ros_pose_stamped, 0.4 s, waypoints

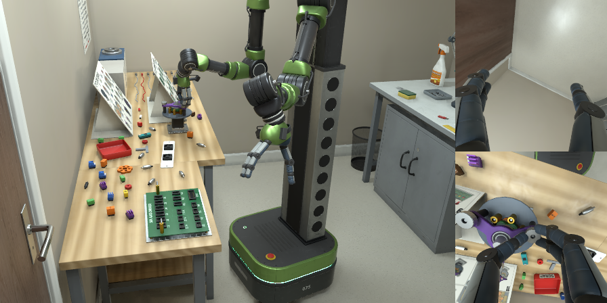R 421 -272 949, 0 0 -100, -9 100 0, 9, tips 0 -13 144, 12 13 146, -12 13 146. L 532 686 1069, 33 34 -88, -94 6 -33, 126, tips 0 75 145, 12 -74 147, -12 -74 147. Base. Camera 1104 1593 1654, -40 -81 -43, -90 44 1
right_pose: {position: {x: 0.4213, y: -0.2723, z: 0.9493}, orientation: {x: -0.045, y: 0.999, z: -0.001, w: 0.000}}
right_gripper: {position: 0.0086}
right_thumb: {thumb_x: 0.0000, thumb_y: -0.0128, thumb_z: 0.1443}
right_index: {index_x: 0.0115, index_y: 0.0132, index_z: 0.1461}
right_middle: {middle_x: -0.0115, middle_y: 0.0126, middle_z: 0.1462}
left_pose: {position: {x: 0.5319, y: 0.6859, z: 1.0687}, orientation: {x: -0.685, y: 0.686, z: 0.004, w: 0.247}}
left_gripper: {position: 0.1261}
left_thumb: {thumb_x: 0.0000, thumb_y: 0.0752, thumb_z: 0.1454}
left_index: {index_x: 0.0115, index_y: -0.0741, index_z: 0.1465}
left_middle: {middle_x: -0.0115, middle_y: -0.0741, middle_z: 0.1465}
base: {forward: 0.0000, left: 0.0000, turn_left: 0.000}

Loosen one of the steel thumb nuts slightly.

right_pose: {position: {x: 0.4216, y: -0.2717, z: 0.9501}, orientation: {x: -0.137, y: 0.991, z: -0.002, w: -0.001}}
right_gripper: {position: 0.0000}
right_thumb: {thumb_x: 0.0000, thumb_y: 0.0097, thumb_z: 0.1328}
right_index: {index_x: 0.0115, index_y: -0.0059, index_z: 0.1381}
right_middle: {middle_x: -0.0115, middle_y: -0.0061, middle_z: 0.1376}
left_pose: {position: {x: 0.5317, y: 0.6861, z: 1.0686}, orientation: {x: -0.684, y: 0.686, z: 0.004, w: 0.248}}
